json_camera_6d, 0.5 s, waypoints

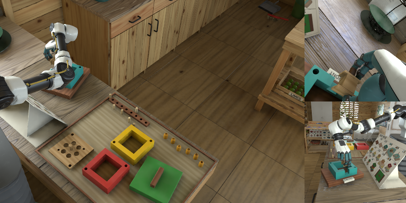R -547 -237 1749, -10 69 72, -95 -28 13, 42, tips 16 13 124, 23 80 125, 6 58 126, -10 43 56, -22 42 51. Base. Camera 1288, 10 -69 -72
{"arm": {"position": [-0.547, -0.237, 1.749], "rotation": [-0.296, 0.670, -0.681, -0.950, -0.284, 0.134], "gripper": 0.042, "thumb": [0.016, 0.013, 0.124], "index": [0.023, 0.080, 0.125], "middle": [0.006, 0.058, 0.126], "ring": [-0.010, 0.043, 0.056], "little": [-0.022, 0.042, 0.051]}, "base": [0.000, 0.000, 0.000]}

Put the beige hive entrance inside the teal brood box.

{"arm": {"position": [-0.548, -0.238, 1.750], "rotation": [-0.296, 0.670, -0.681, -0.950, -0.283, 0.135], "gripper": 0.027, "thumb": [0.016, 0.033, 0.121], "index": [0.023, 0.072, 0.125], "middle": [0.005, 0.048, 0.121], "ring": [-0.010, 0.043, 0.056], "little": [-0.022, 0.042, 0.051]}, "base": [0.000, 0.000, 0.000]}
